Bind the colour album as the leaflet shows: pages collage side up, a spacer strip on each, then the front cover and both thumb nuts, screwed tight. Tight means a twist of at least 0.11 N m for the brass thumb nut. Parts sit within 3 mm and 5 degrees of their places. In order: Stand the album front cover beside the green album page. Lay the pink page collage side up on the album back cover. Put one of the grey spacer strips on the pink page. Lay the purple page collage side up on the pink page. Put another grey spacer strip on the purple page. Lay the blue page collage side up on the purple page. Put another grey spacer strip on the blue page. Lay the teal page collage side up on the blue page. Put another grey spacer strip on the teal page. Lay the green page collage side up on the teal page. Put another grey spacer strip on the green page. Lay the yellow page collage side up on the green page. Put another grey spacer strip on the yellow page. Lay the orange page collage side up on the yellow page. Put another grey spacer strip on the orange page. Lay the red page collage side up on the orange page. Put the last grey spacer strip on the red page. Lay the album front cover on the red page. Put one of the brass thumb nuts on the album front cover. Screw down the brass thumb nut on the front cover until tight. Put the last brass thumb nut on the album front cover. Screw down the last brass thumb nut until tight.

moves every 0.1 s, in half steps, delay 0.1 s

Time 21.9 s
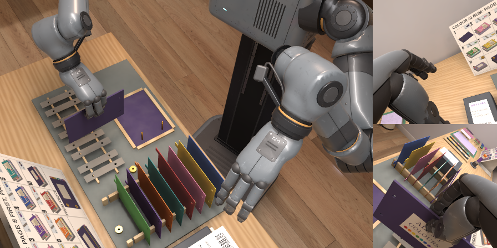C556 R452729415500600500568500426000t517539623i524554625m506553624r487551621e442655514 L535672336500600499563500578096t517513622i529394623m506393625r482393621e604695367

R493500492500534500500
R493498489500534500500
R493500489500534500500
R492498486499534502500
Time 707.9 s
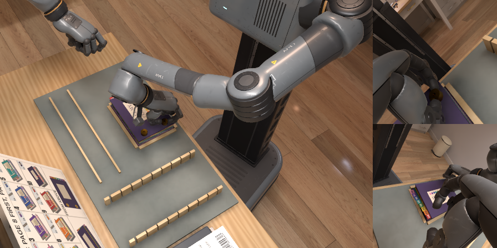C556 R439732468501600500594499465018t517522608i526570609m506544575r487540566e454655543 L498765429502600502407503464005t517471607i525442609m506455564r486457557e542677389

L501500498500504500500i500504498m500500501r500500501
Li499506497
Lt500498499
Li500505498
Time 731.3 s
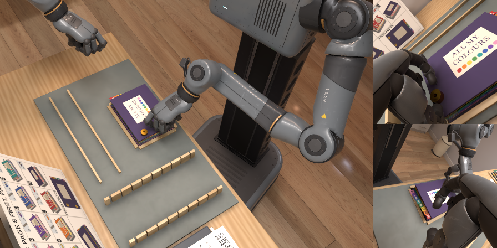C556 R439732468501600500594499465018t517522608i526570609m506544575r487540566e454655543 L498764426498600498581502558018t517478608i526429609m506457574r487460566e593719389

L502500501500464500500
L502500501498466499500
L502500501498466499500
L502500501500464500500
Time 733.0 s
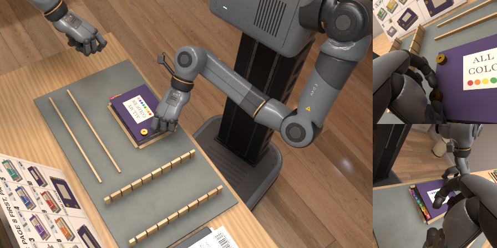C556 R439732468501600500594499465018t517522608i526570609m506544575r487540566e454655543 L498765426500600497544503590010t517474608i525438609m506457574r487460566e587727403

Lt500503500i499505500
Li499505500
Li499505500
L500500500t500499500i500501500
Lt501496499i500502498m500500499r500500499
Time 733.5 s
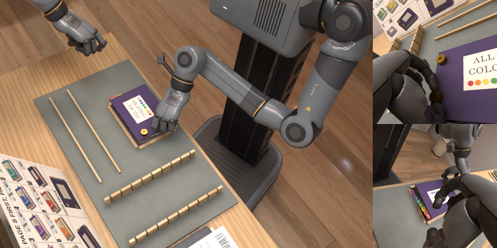C556 R439732467501600500594499465018t517522608i526570609m506544575r487540566e454655543 L498765426500600497544503590010t517477608i525443609m506457574r487460566e587727403

Lt501494498i500504497m500500497r500500497
hold
Lt500496499i499506498m500500497r500500497
Lt500496499i499507497m500500497r500500497
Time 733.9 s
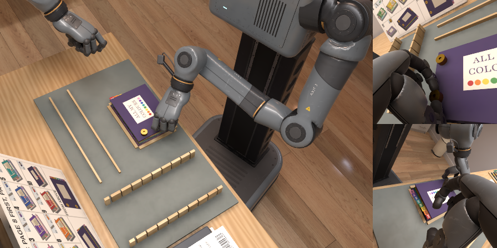C556 R439732468501600500594499465018t517522608i526570609m506544575r487540566e454655543 L498765426500600497544503590006t518473607i525443609m506457572r487460564e587727403

Lm500500497r500500497
Lt500496498m500500497r500500497
Lm500500497r500500497
Lm500500497
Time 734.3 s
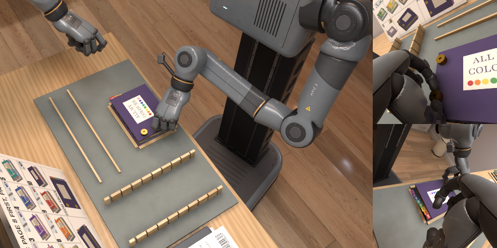C556 R439732468501600500594499465018t517522608i526570609m506544575r487540566e454655543 L498764426500600497544503590005t517472608i525443609m506457568r487460560e587727403

Lm500500497r500499498
Lm500499498
hold
Lm500499499r500499499
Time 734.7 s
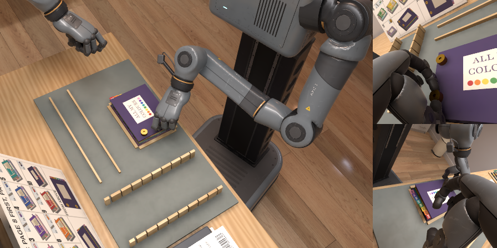C556 R439732468501600500594499465018t517522608i526570609m506544575r487540566e454655543 L498764426500600497544503590006t517472608i525443609m506455564r487458557e587727403

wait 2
L500502500502506501500e502494488
L500502500502516501500
L500502500500524500500
L498502499500530500500
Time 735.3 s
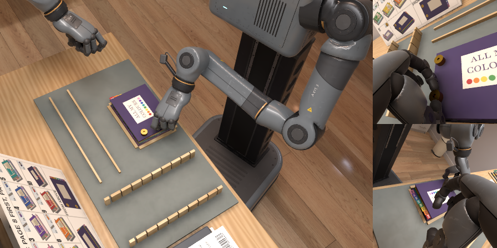C556 R439732468501600500594499465018t517522608i526570609m506544575r487540566e454655543 L498765426499600497553503585006t517472608i525443609m506455564r487458557e588725399

L498500499500534500500
L499500497500536500500
L498502499501536498500
L498502499501536498500e513476461
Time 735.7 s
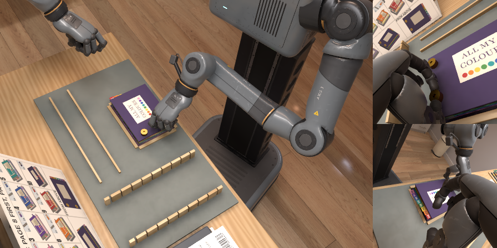C556 R439732468501600500594499465018t517522608i526570609m506544575r487540566e454655543 L498765426499600498573503569006t517472608i525443609m506455564r487458557e591722392

L498500499500534500500e513474461
L500500500500534500500e513474466
L500502500502536501500e514474467
L500500500502536501500
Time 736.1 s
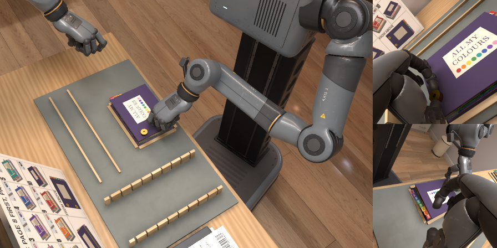C556 R439732468501600500594499465018t517522608i526570609m506544575r487540566e454655543 L497764426498600498586503550006t517472608i525443609m506455564r487458557e593717387

L500500500500534500500
L500502500500534500500
L500502500501534498500
L500502500501536498500
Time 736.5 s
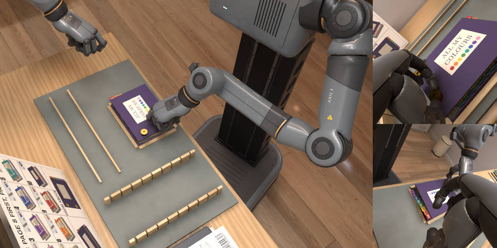C556 R439732468501600500594499465018t517522608i526570609m506544575r487540566e454655543 L497764426497600499596503526006t517471608i525442609m506455564r487458557e595712380

L500502500500536500500
L500502500500534500500e498464471
L500502500500534500500
L500502500501534498500
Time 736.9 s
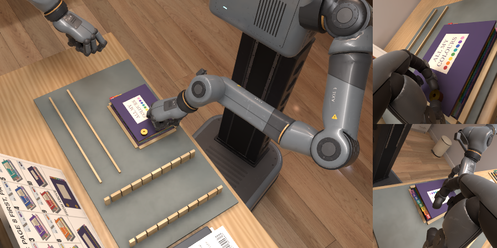C556 R439732468501600500594499465018t517522608i526570609m506544575r487540566e454655543 L497765427497600499600503497006t517471608i525442609m506455564r487458557e595703373

L498502499501534498500
L498502499500536500500
L500502500500536500500
L500502500501534498500
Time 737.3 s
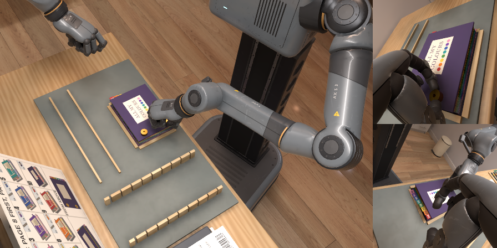C556 R439732468501600500594499465018t517522608i526570609m506544575r487540566e454655543 L497765427497600500597503474006t517471608i525442609m506455564r487458557e593698370

L500502500501534498500
L499502502500536500500
L499502502500536500500
L501502503500534500500e452436487
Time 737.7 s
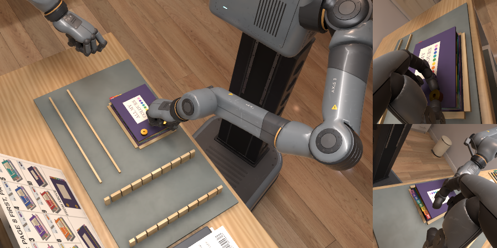C556 R439732468501600500594499465018t517522608i526570609m506544575r487540566e454655543 L496765427497600500586503450006t517471608i525442609m506455564r487458557e588688366

L501502503501534498500e445428492
L499502502501536498500
L501502503500536500500t502496498i499508496r500499500
L501502503500534500500
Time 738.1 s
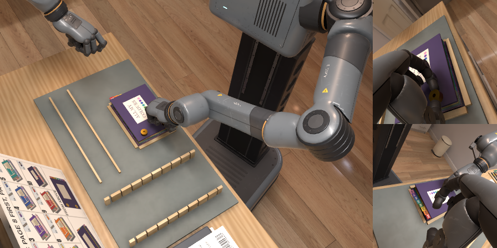C556 R439732467501600500594499465018t517522608i526570609m506544575r487540566e454655543 L496765428497600502568503427006t517471608i525442609m506455564r486458557e573668364

Re500500500 L501502503499528497500e417406533
Re500502500 L499502497497522498500e431426537
L500502496498518499500e457460526
L500502500500524500500e496512502
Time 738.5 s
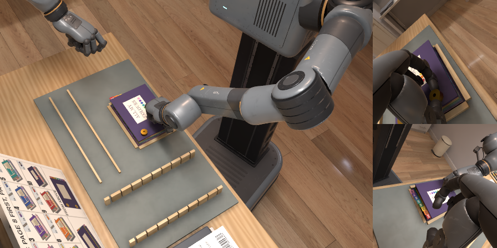C556 R439732468501600500594499465018t517522608i526570609m506544575r487540566e454655543 L496765428498600501554502416006t518471608i525442609m506455564r486457557e559653371

L501502503500530500500
L502500501501534498500
L502500501501536498500
L501500503501536498500
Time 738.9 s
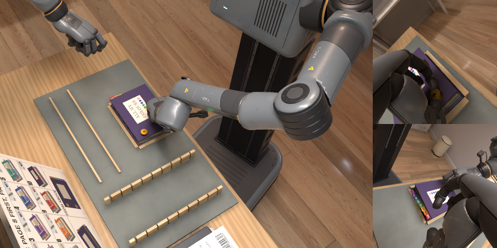C556 R439732467501600500594499465018t517522608i526570609m506544575r487540566e454655543 L496765428498600502532503405006t518471608i525442610m506455564r486457557e564664368

L501500503500534500500
L502500501500534500500
L502502501500536500500e483518513
L502502501498536499500
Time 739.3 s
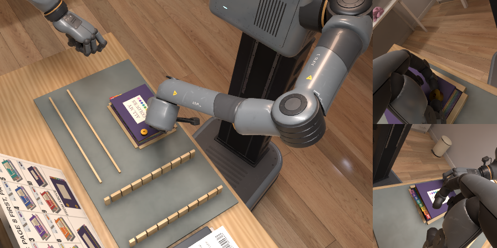C556 R439732467501600500594499465018t517522608i526570609m506544575r487540566e454655543 L497765428499600503506503400006t518471608i525442610m506455564r486457557e562670370

L502502501498534499500
L500502500500534500500
L501502498500534500500
L501502498500534500500
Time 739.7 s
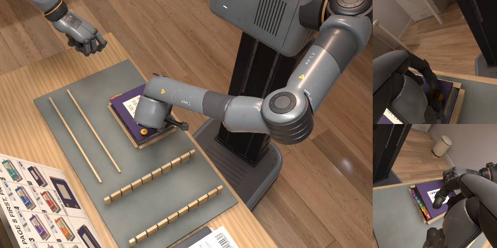C556 R439732468501600500594499465018t517522608i526570609m506544575r487540566e454655543 L497765429500600503479503402006t518471608i525442610m506455564r486457557e558673373

L502502501498534499500
L502502501498534499500e473502519
L500502500500534500500e472500521
L501502498500534500500
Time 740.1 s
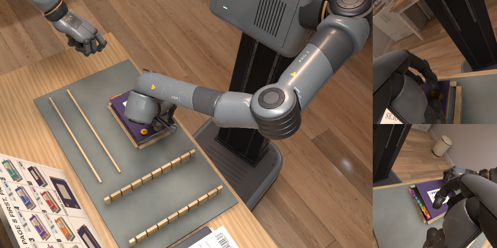C556 R439732468501600500594499465018t517522608i526570609m506544575r487540566e454656543 L497765429501600503455503411006t518471608i525442609m506455564r486457557e553674377

L503502499500534500500
L503502499498534499500
L501502498498536499500
L501502498499536502500
